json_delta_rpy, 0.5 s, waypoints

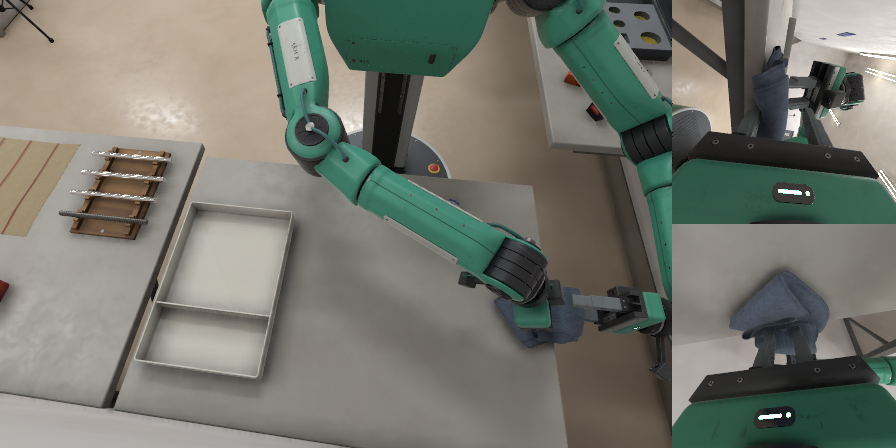R 636 316 828, 0 57 -82, -100 0 0, 25. L 624 357 836, 0 -100 -5, 0 -5 100, 59. Base. Camera 864 -13 1514, -46 -10 -88, -15 99 -3

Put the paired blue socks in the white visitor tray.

{"right": {"position": {"x": 0.1, "y": 0.0, "z": -0.9}}, "left": {"position": {"x": 0.6, "y": 1.3, "z": -12.7}, "rotation": {"roll": 4.1, "pitch": -0.4, "yaw": 0.0}, "grip": 0.28}, "base": {"forward": -0.1, "left": 0.0, "turn_left": 0.0}}
